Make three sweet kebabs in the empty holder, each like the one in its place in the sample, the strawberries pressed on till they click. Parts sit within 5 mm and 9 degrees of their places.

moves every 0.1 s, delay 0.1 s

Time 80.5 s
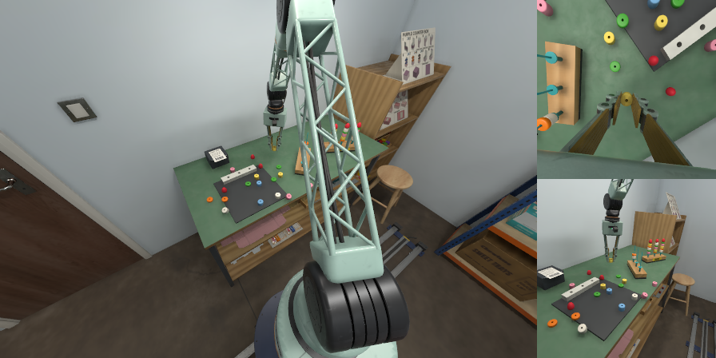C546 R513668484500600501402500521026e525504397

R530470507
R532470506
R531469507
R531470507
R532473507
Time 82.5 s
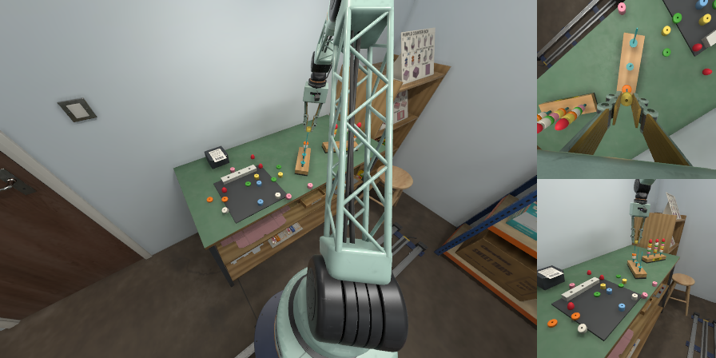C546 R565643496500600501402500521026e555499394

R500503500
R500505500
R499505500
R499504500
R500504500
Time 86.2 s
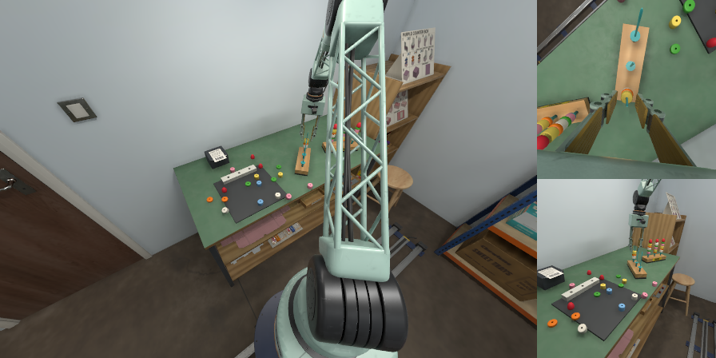C546 R565658496500600501402500521046e555506399

R498458499
R493456499
R480466494
R466478489
R457491486
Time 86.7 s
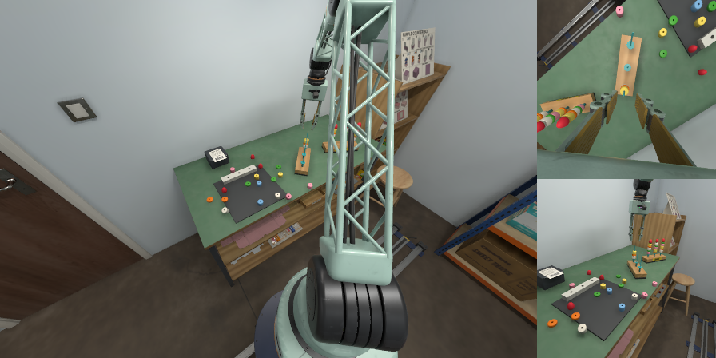C546 R561638495500600501402500522046e552495391

R454499485
R453506484499499500500
R453508484499497501500
R456509485499495501500
R458512485499494501500
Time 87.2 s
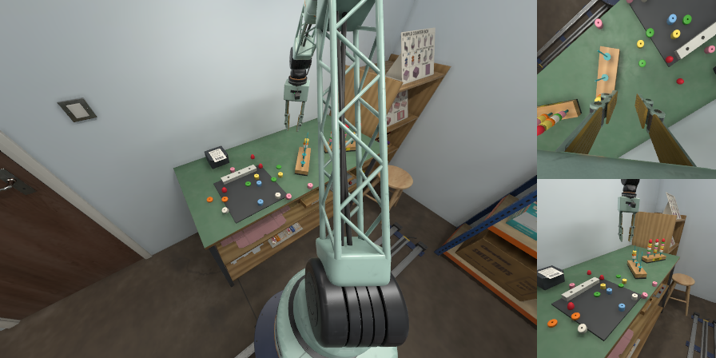C546 R536637486501600501402501520046e539489386

R457514485499493501500
R456514485500492501500
R455514485500492501500
R456514485499493501500
R457515485499493501500
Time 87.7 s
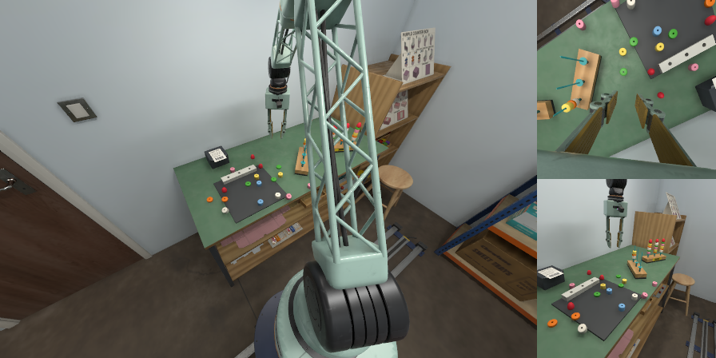C546 R512644478501600501400501506046e525489384

R457514484500493501500
R456514483500493501500
R456515484500493501500
R456516485499493502500
R456514484499492502500
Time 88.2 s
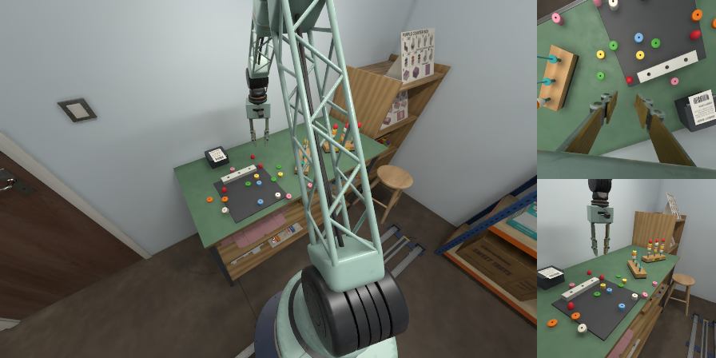C546 R489652469502600501400502493046e511490383

R456514484500492501500
R456514484500493501500
R456514485500493501500
R457515486500493501500
R458518486500494502500
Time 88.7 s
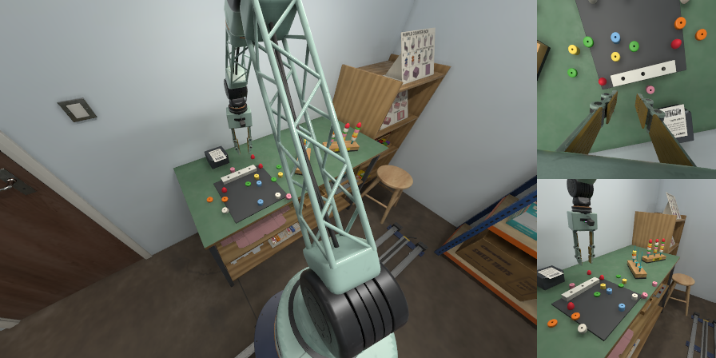C546 R465660461501600501402502479046e496494381

R462523488500496502500
R473532491
R483539494
R492538498
R497532499
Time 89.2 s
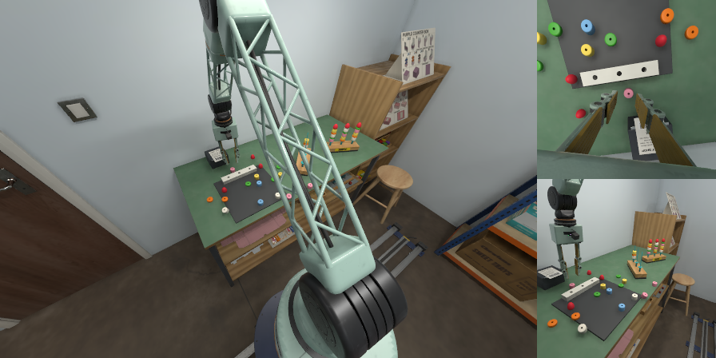C546 R448675455501600501404501473046e483503384

R500524499
R501517500
R500510500
hold
hold
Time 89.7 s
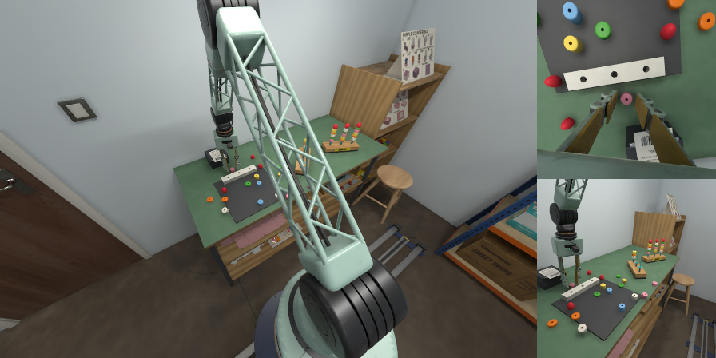C546 R447688454500600500404500473046e480511389

hold
R500503501
R499506502
R499508502
R499506501
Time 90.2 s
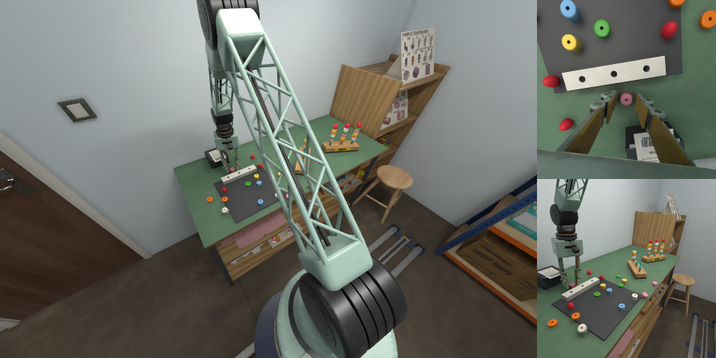C546 R447689455500600501404500473046e480512389

R500504500
R500503500
hold
hold
R500500500500500500476
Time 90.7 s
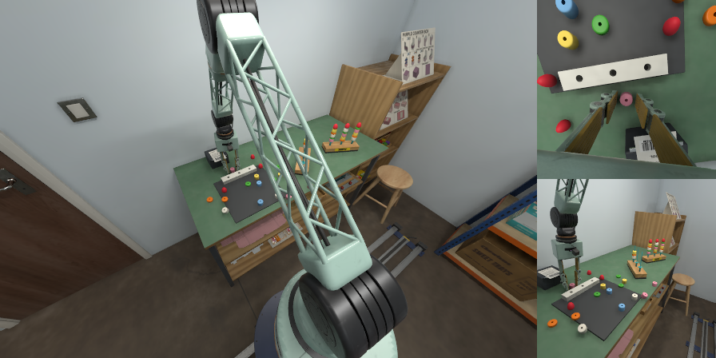C546 R446691455500600501404500473046e480513390

hold
hold
hold
hold
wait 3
R500498500
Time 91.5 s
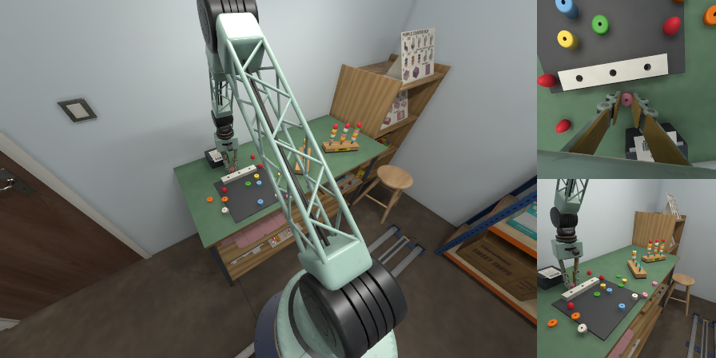C546 R446691455500600501404500473026e480513390

R500495500
R500490500
R500487500
R500484500
R500481501
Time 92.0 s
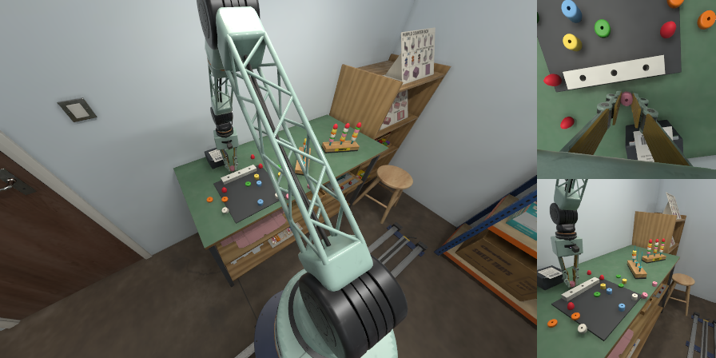C546 R446686455500600501404500473026e480511389

R501474501
R505468501
R517465504
R528468507
R537474512498503500500
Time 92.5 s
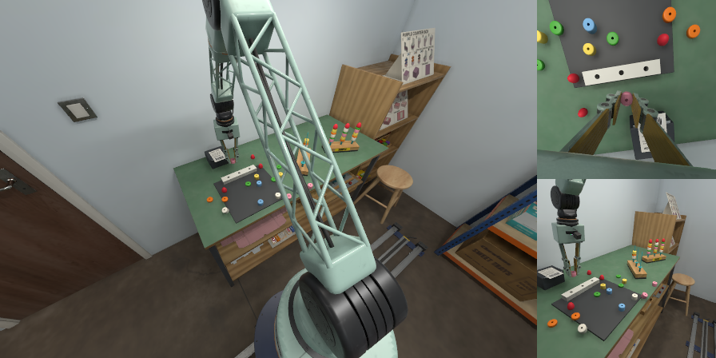C546 R451671456500600502404500473026e485501383

R540481515498506499500
R542485517499507499500
R543486517500507499500
R543485516500507499500
R543486515500507499500
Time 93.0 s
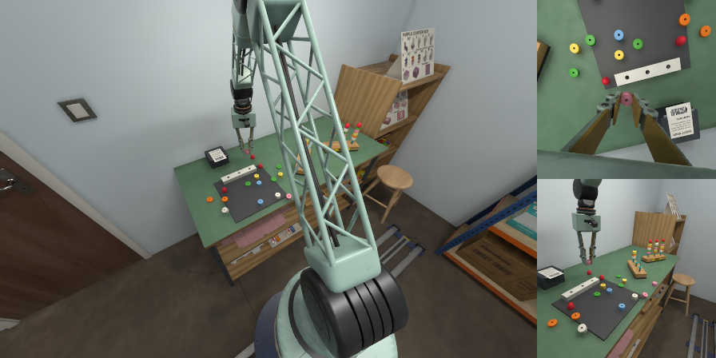C546 R473660465499600500401499484026e501495384

R543487515500507498500
R544488515501507498500
R544487515500507499500
R544485515500507499500
R543485516500507499500
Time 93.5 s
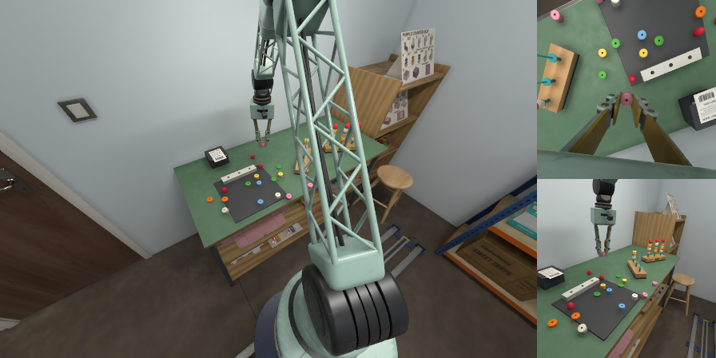C546 R497653473499600500400499497026e515492386

R543486516500507499500
R544486516500507499500
R543485515501507499500
R543486514501507499500
R543485514500507498500
